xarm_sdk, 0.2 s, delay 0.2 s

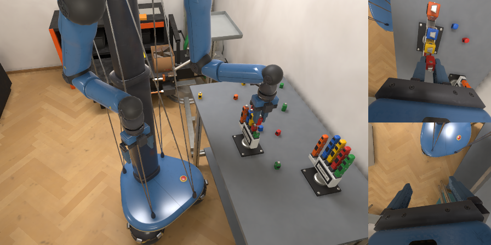R 209 -206 989, 0 0 -100, 0 100 0, 94. L 415 265 994, 0 0 -100, 51 86 0, 23. Base. Camera 762 -500 1770, -50 48 -72, 68 73 1
right.set_servo_cartesian([209.5, -205.7, 989.2, -180.0, 0.0, -180.0])
right.set_gripper_position(850)
left.set_servo_cartesian([415.0, 264.6, 994.4, 179.8, -0.1, 149.0])
left.set_gripper_position(207)
base.move(0.0, 0.0, 0.0)

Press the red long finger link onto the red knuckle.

right.set_servo_cartesian([209.7, -205.3, 989.3, -180.0, 0.0, -180.0])
left.set_servo_cartesian([408.8, 259.8, 995.0, 180.1, 0.0, 149.0])
left.set_gripper_position(1)
